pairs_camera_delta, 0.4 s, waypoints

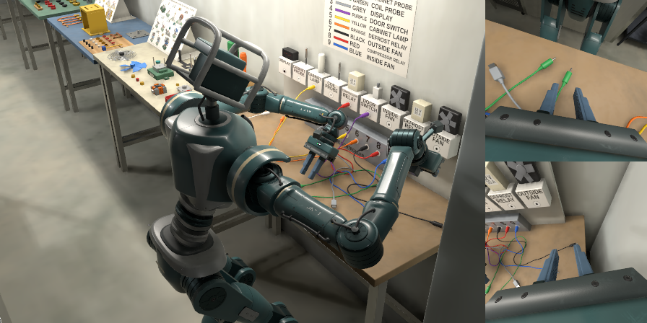R 502 22 1396, 53 33 78, 70 35 -63, 30. L 223 41 1771, -48 87 10, -60 -41 69, 30. Base. Camera 1021, -4 -85 -53

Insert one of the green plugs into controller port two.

L: position x=-31 y=+35 z=-7 rotation rx=+0.0 ry=+0.0 rz=-0.1
